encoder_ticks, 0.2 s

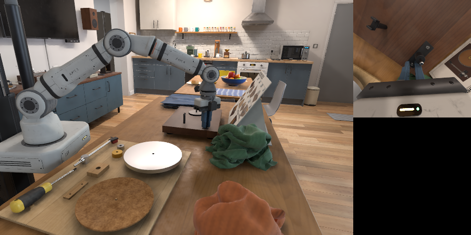R joints -8 51 63 0 66 -116, 741 99 63, 0 0 -100, 83 56 0, 13. Torso joints 405. Base. Camera 649 -790 401, -4 94 -33, 100 5 2
1954,2625,2763,2049,2805,733,13,405,0,0,2048

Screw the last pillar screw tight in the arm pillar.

1954,2625,2763,2049,2804,734,6,405,0,0,2048
